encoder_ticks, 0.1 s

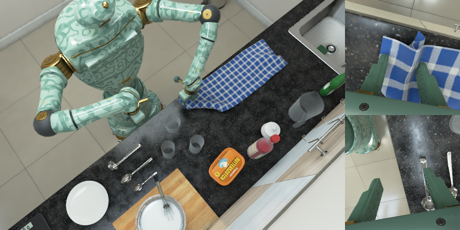R joints 122 31 -99 107 -102 106 -51, 427 -108 226, 0 1 -100, 100 1 0, 59. L joints -63 146 44 108 116 -58 78, 448 189 16, -1 -6 -100, 0 100 -6, 40. Torso joints 340. Camera 807 -209 1280, -26 21 -94, 64 77 -1
3434,2402,920,3263,889,3253,1473,59,1336,3711,2544,3275,3371,1388,2938,40,340

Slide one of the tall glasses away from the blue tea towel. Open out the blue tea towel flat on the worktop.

3436,2400,920,3260,890,3255,1471,59,1317,3716,2565,3272,3358,1387,2953,60,338
